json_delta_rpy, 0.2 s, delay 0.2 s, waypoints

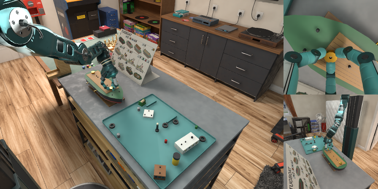R 489 259 933, 0 0 -100, -8 100 0, 19, tips 0 -19 152, 16 9 152, -14 8 151. Base. Camera 42 -527 1586, 52 58 -63, 75 -67 0

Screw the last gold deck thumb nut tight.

{"arm": {"position": {"x": -0.5, "y": 0.2, "z": 0.2}, "rotation": {"roll": 0.2, "pitch": 0.0, "yaw": 27.9}, "grip": 0.15, "thumb": {"thumb_x": 0.0, "thumb_y": -0.8, "thumb_z": -0.1}, "index": {"index_x": 0.8, "index_y": -0.1, "index_z": -0.2}, "middle": {"middle_x": -1.5, "middle_y": 1.3, "middle_z": 0.4}}, "base": {"forward": 0.0, "left": 0.0, "turn_left": 0.1}}
